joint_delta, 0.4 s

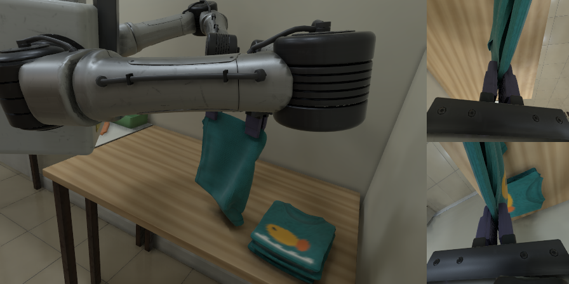R joints 103 30 -96 114 99 -85 -40, 447 -71 299, 2 2 -100, 84 54 3, 7. L joints 111 25 -102 125 103 -78 40, 369 48 297, 3 1 -100, -84 -54 -3, 7. Torso joints 357. Base. Camera 189 -672 533, 23 89 -40, 97 -20 12

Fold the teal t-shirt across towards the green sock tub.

R503476498499511499439499 L507506502541511515615499 T498 B500500500
